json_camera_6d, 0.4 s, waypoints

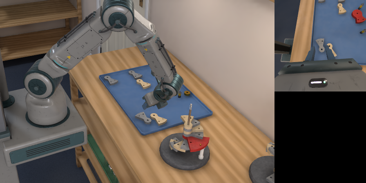R 50 55 1560, -34 37 87, 84 -30 45, 35. Base. Camera 1024, 3 -83 -56
{"arm": {"position": [0.050, 0.055, 1.560], "rotation": [-0.424, -0.881, 0.208, 0.841, -0.298, 0.452], "gripper": 0.035}, "base": [0.000, 0.000, 0.000]}

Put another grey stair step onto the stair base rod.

{"arm": {"position": [0.047, 0.101, 1.605], "rotation": [-0.201, -0.963, 0.177, 0.951, -0.149, 0.272], "gripper": 0.035}, "base": [0.000, 0.000, 0.000]}
